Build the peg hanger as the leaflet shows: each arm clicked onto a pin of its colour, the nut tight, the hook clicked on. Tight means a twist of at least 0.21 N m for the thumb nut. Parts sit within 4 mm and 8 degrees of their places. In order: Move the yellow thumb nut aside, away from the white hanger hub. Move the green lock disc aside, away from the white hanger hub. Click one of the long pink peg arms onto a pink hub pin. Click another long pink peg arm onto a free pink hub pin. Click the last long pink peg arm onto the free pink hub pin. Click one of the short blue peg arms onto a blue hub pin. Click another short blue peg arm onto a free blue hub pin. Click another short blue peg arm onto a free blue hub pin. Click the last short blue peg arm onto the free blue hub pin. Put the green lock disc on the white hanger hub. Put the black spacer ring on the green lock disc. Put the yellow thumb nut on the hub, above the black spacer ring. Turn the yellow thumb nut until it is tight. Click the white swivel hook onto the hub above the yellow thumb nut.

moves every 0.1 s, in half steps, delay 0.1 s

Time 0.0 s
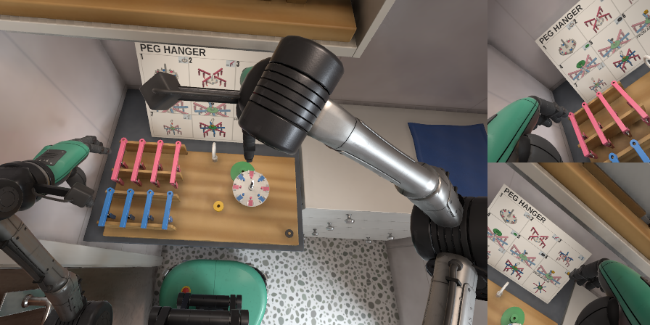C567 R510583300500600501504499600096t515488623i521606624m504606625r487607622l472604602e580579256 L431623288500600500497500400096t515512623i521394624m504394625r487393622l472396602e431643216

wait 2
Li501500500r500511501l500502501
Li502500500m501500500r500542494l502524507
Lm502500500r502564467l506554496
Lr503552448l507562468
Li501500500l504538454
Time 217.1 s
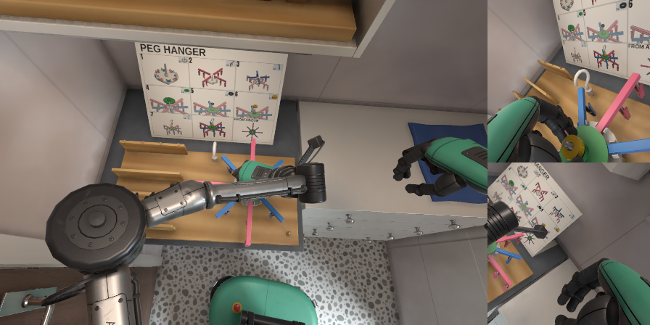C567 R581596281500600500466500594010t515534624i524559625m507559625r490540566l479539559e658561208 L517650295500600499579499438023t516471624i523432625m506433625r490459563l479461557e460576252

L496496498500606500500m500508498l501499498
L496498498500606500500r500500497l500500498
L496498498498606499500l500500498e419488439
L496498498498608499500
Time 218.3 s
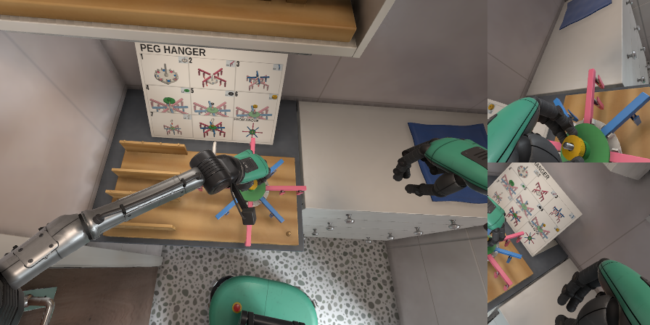C567 R581596281500600500466500594010t515534624i524559625m507559625r490540566l479539559e658561208 L516649296499600501411499455023t516471624i523433625m506434625r490458556l478459551e435575233

L497500501496580498500
L499500502496590498500
L502502501496600500500
L503500499496606500500t498486496r500499500
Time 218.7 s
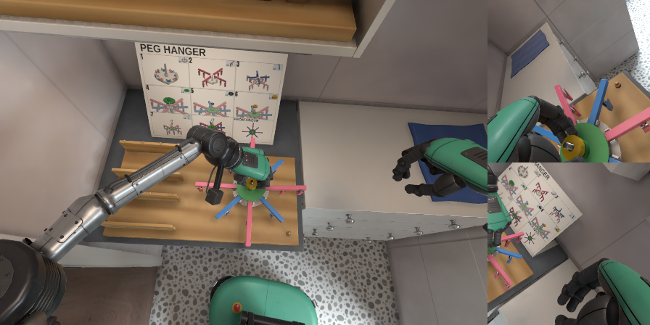C567 R581596281500600500466500594010t515534624i524559625m507559625r490540566l479539559e658561208 L516649296500600501402500519023t516471624i523433625m506434625r490458556l478459551e443582241

L504500500496602500500
L502500501498566499500
L500500500500526500500
hold
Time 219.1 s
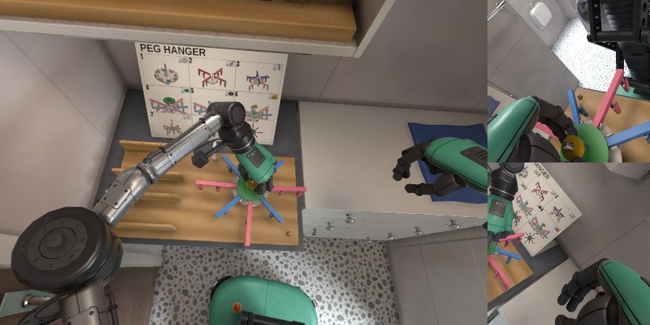C567 R581596281500600500466500594010t515534624i524559625m507559625r490540566l479539559e658561208 L517649296501600500423501564023t515471624i523433625m506434625r490457556l478459551e454585248

hold
L500498500499498502500t500489497i500506499m500506498
L500500500499494502500t500496499i500502500m500502499
L500500500500488500500t501500500i500499500m500499500
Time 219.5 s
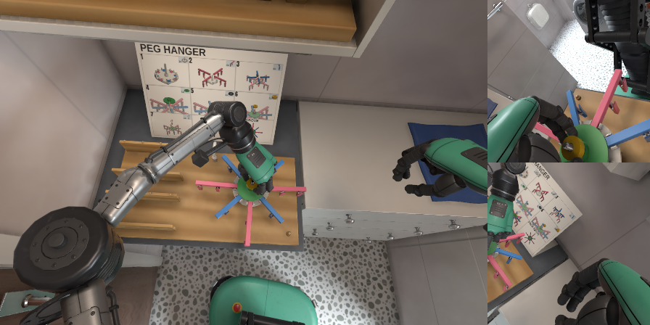C567 R581596281500600500466500594010t515534624i524559625m507559625r490540566l479539559e658561208 L517649296500600500422500562023t514471624i524433625m506434625r490457556l478459551e454585248

L498498499500474500500t500501500i499499500m500499500
L496498498500442500500t500502500i500498500m500498500e453490471
L494500498503412499500t500502500i500498500m500498500
L494500498503396499500t501503500i500497500m500498500
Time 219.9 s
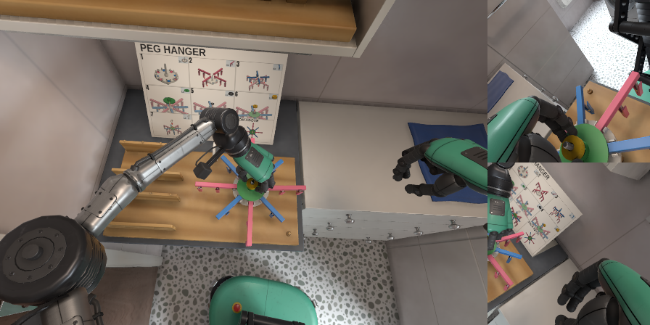C567 R581596281500600500466500594010t515534624i524559625m507559625r490540566l479539559e658561208 L517649296499600500404500527028t514474624i523430625m506430625r490457556l478459551e445583242

L497496497503396499500i500497500m500498500e437480443
L499496497503406499500
L501498498503418499500
L503500497503426499500i500501500
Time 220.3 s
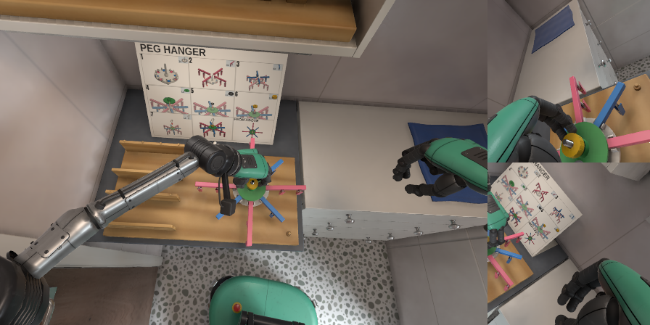C567 R581596281500600500466500594010t515534624i524559625m507559625r490540566l479539559e658561208 L516649296499600499409499459033t515476624i524427625m506428625r490457556l478459551e435580233

L503498497501428498500m500501500
L503500497501428498500i500502500
L501500498502424501500t500501500r500502502l500501502
L500500500502416501500m500499500r500501504l501502503
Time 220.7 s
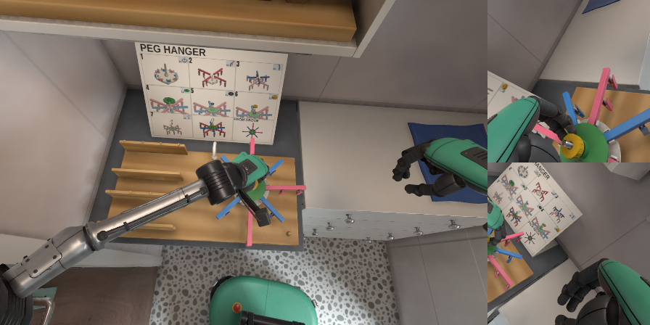C567 R581596281500600500466500594010t515534624i524559625m507559625r490540566l479539559e658561208 L516649295500600499443499418033t515476624i524429625m506429625r490458557l478459551e433579231

L501498503502408501500r500501504e526508531
L503498503502402501500t500501500r500500503l501501502
L503498503502396501500e558512557
L504500502501394503500r500500502l500500502
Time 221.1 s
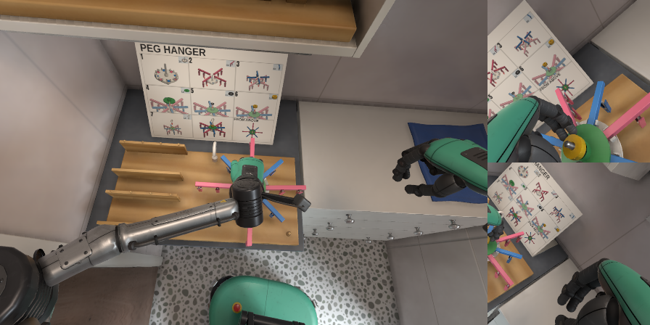C567 R581596281500600500466500594010t515534624i524559625m507559625r490540566l479539559e658561208 L516649295502600500511499401034t515477624i524429625m506428625r490459561l479461554e441582239

L504500500501392503500r500501503e585514565
L504500500501392503500i500499500l500500502
L503500499501392503500r500501503e589524547
L503502497499394502500r500500502l500500502e587504541
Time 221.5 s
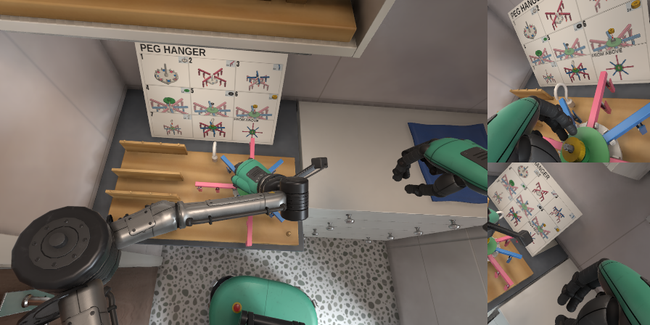C567 R581596281500600500466500594010t515534624i524559625m507559625r490540566l479539559e658561208 L517649296501600501579500439034t515478624i524429625m506428625r490460564l478461557e458586251

L503502499497398501500r500500502e580476536
L500500500497432503500l501500502
hold
hold
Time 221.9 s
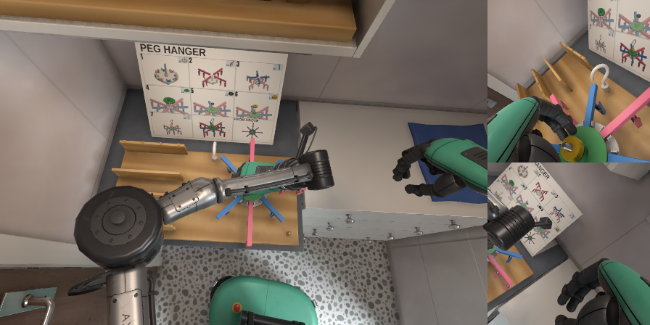C567 R581596281500600500466500594010t515534624i524559625m507559625r490540566l479539559e658561208 L518650296500600500599500483034t515478624i524428625m506428625r490460566l479461559e469583255

L499500497500500500500l500500501
hold
hold
Lt500499500i500502500m500503500e502488501
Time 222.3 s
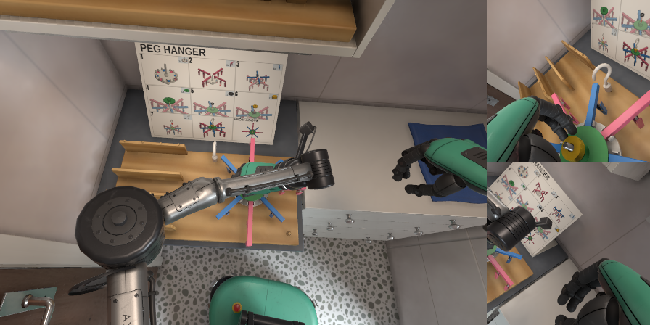C567 R581596281500600500466500594010t515534624i524559625m507559625r490540566l479539559e658561208 L517650295500600500599500483034t515478624i524428625m506428625r490460566l479461560e469583255

L500500500500504500500t500493500i500507500m500508500
L500498500500514500500t500498500i500503500m500502500e497474501
L498500499500526500500t500495500i500502500m500502499r500500499l500500499
L498498499498556499500t501491498i499503499m500503498r500500497l501500497
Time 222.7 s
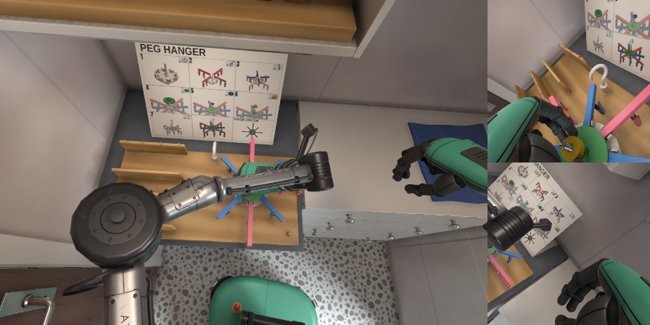C567 R581596281500600500466500594010t515534624i524559625m507559625r490540566l479539559e658561208 L518650295500600500596500473027t515474624i524432625m506432625r490460566l478461559e468579255

L498496499498588499500t501486496i499507498m500507497e442474477
L496496498498602499500t501486496m500507498r500500497l501499497
L496496498498606499500t500486496i500507498m500508497r500500497l501500498
L496498498500606500500l500500498
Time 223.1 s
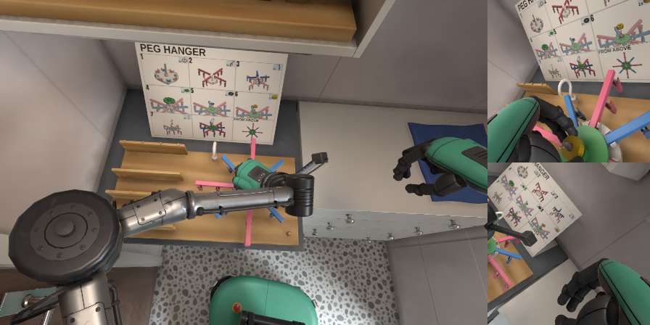C567 R581596281500600500466500594010t515534624i524559625m507559625r490540566l479539559e658561208 L517650295500600499556499417023t516471624i524434625m506433625r490460562l479460556e454575249

L496498498500606500500r500500497l500500498
L496500498498606499500m499508498l500500498
L496500498499606497500
L496500498499598497500r500499498l500499498e451492451
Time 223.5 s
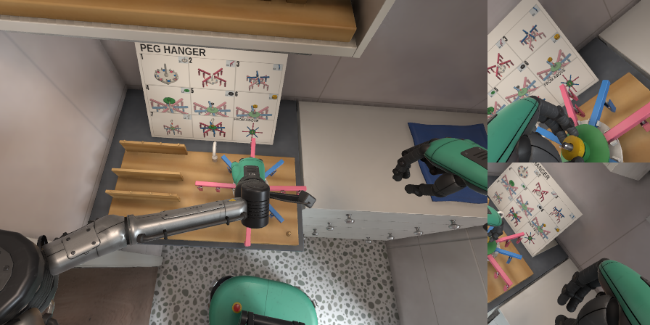C567 R581596281500600500466500594010t515534624i524559625m507559625r490540566l479539559e658561208 L517649295499600499480499402022t516471624i524434625m506434625r490460559l479460554e438575236

L496500498498588499500
L496500498498578499500
L497500501499572497500t499486496r500499498l500499499
L497498501499568497500
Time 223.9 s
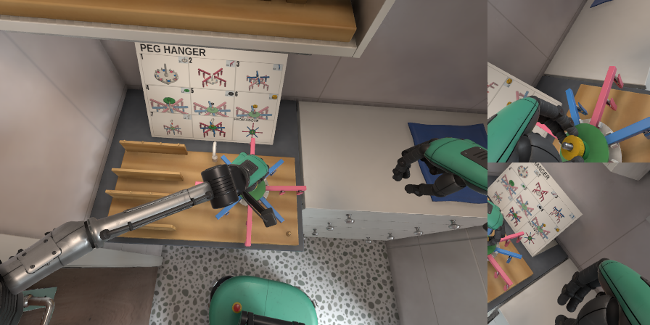C567 R581596281500600500466500594010t515534624i524559625m507559625r490540566l479539559e658560208 L517649295499600500428500431022t516471624i524434625m505434625r490459557l478459552e434573232

L497498503498566499500e506514507
L497500503498570499500m501508497r499498499e512538514
L497500501498574499500
L497500501496582498500
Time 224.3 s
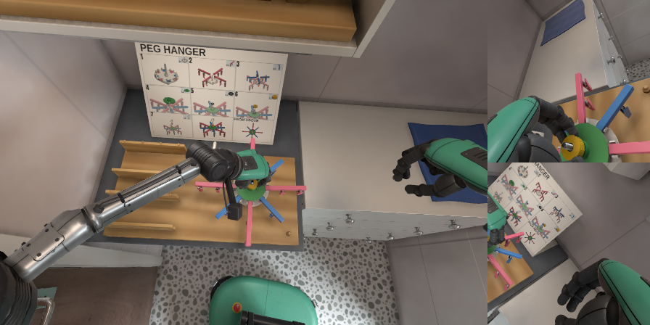C567 R581596281500600500466500594010t515534624i524559625m507559625r490540566l479539559e658561208 L516649296500600501403500476022t516471624i524434625m506433625r490457556l478459551e436578235

L499500502496594500500
L502502501496602500500
L504502502496606500500
L504500502497588501500
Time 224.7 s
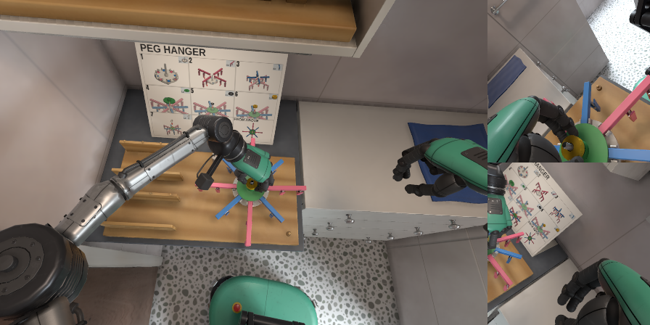C567 R581596281500600500466500594010t515534624i524559625m507559625r490540566l479539559e658561208 L517649296500600500412500547022t515471624i524434625m507433625r490457556l478459551e449583246

L502500501497546501500
hold
hold
hold
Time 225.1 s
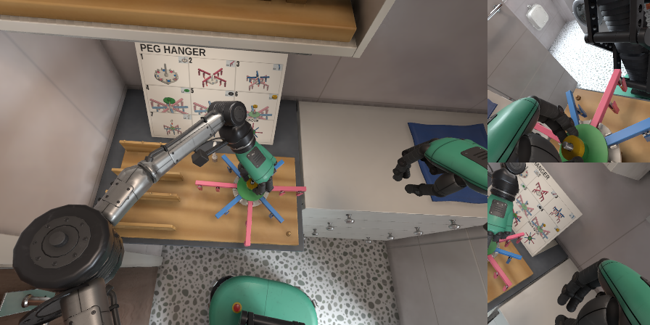C567 R581596281500600500466500594010t515534624i524559625m507559625r490540566l479539559e658561208 L517649296500600500423500564022t515471624i524434625m507433625r490457556l478459551e454584249

hold
L500500500500498500500t500492498i499504499m500504498
L500500500500496500500t500499500i500501500m500501500
L499498497500488500500t500501500i500499500m500499500
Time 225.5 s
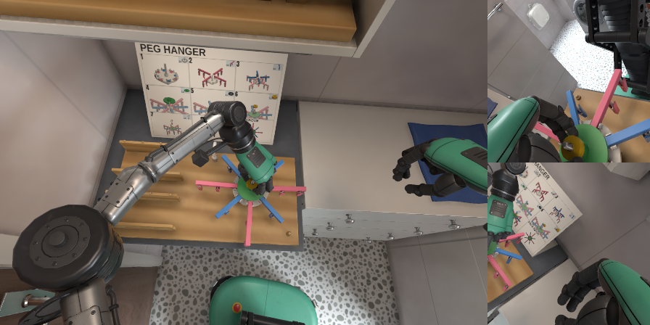C567 R581596281500600500466500594010t515534624i524559625m507559625r490540566l479539559e658561208 L517649296500600500422500562023t515471624i524434625m507433625r490457556l478459551e454584249

L498500499500474500500t500501500i500498500m500499500
L498500499502442501500t500501500i500497500m500498500e451488468
L496500498502412501500t500502500i500497500m500497500
L494498498503396499500t501503500i500497500
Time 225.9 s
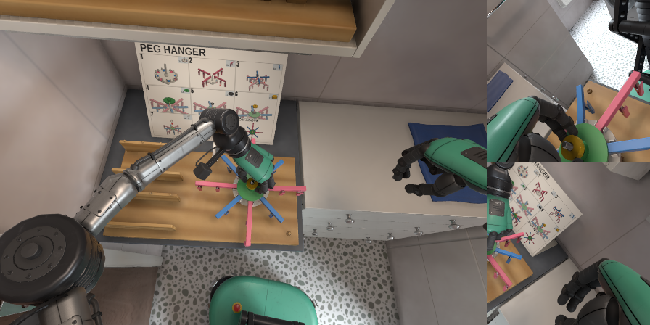C567 R581596281500600500466500594010t515534624i524559625m507559625r490540566l479539559e658561208 L517649296499600500404499527028t515473624i525430625m507430625r490457556l478459551e445582243

L497496497503396499500e436476442
L499496497503406499500i500499500
L503498499503418499500i500501500
L503498499503426499500
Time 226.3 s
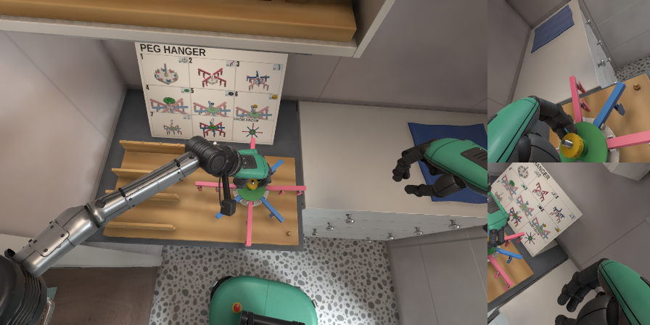C567 R581596281500600500466500594010t515534624i524559625m507559625r490540566l479539559e658561208 L516649296499600499409499459032t516476624i525428625m507428625r490457556l478459551e435578233

L503498497501430498500
L502500496501430498500t500501500r500501502l500500502
L501500498502426501500
L500500500502418501500t500502500i499500500r500502504
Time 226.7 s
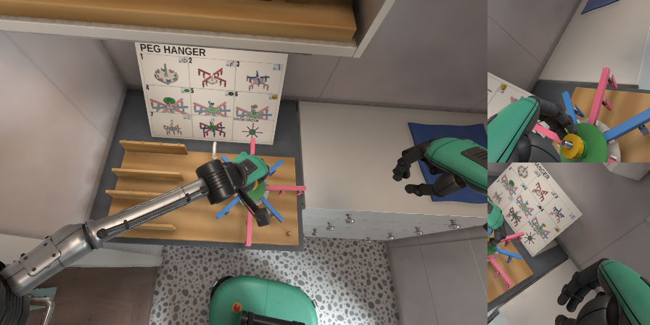C567 R581596281500600500466500594010t515534624i524559625m507559625r490540566l479539559e658561208 L516649295500600499442499418033t515476624i525429625m507428625r490458557l478459553e433577231

L501500503502410501500l500500502
L503498503502402501500r500500502
L503498503504396502500r500500501e558508557
L504498502504394502500r500500502l500500501
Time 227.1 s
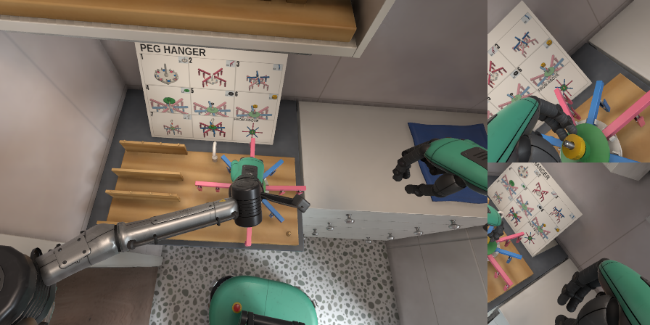C567 R581596281500600500466500594010t515534624i524559625m507559625r490540566l479539559e658561208 L516649295501600500510499400034t515478624i524429625m507428625r490459560l478459554e441580239

L504498502501394503500i500499500r500501503l501502503e584508564
L504502500499392502500r500501504l501502503
L504500500501392503500l501501503
L503502497499394502500r500500502l501501502e584520538
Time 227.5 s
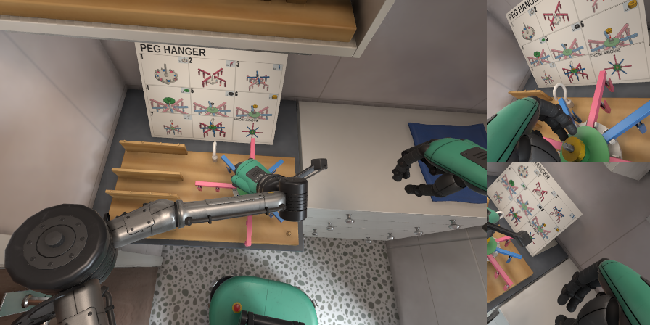C567 R581596281500600500466500594010t515534624i524559625m507559625r490540566l479539559e658561208 L517650296501600501578500437034t515478624i524428625m507428625r490460564l478461558e458584251

L501502498499396502500r500500502e581488535
L500500500499428502500l500500501e558480523
L500498500497470501500l500500501
hold
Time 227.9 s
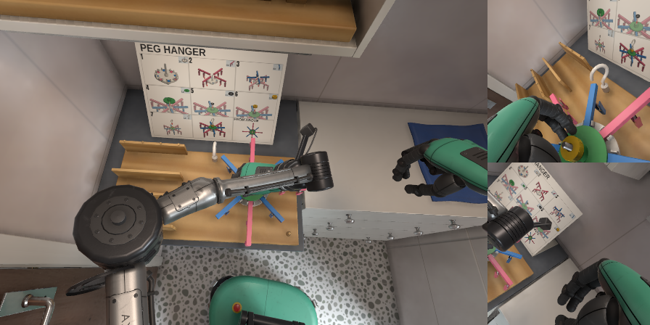C567 R581595281500600500466500594010t515534624i524559625m507559625r490540566l479539559e658560208 L518650296500600500599500483034t515478624i524428625m507428625r490460566l479461559e469582255

hold
hold
hold
L503500499500502500500t500497500i500503500m500504500
